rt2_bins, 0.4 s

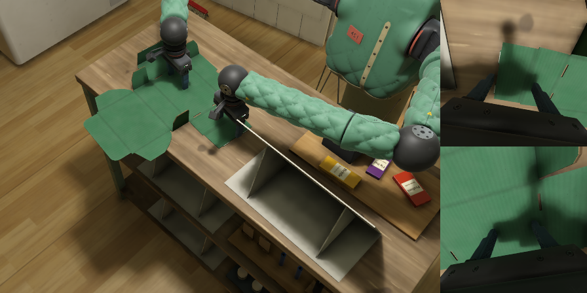R 703 -366 15, 1 0 -100, -11 -99 0, 73. L 727 -95 33, -1 -6 -100, -10 -99 6, 80. Camera 1406 545 1218, -41 -41 -81, -71 70 1

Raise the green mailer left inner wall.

0 128 128 128 128 128 128 83 128 128 114 128 128 129 71
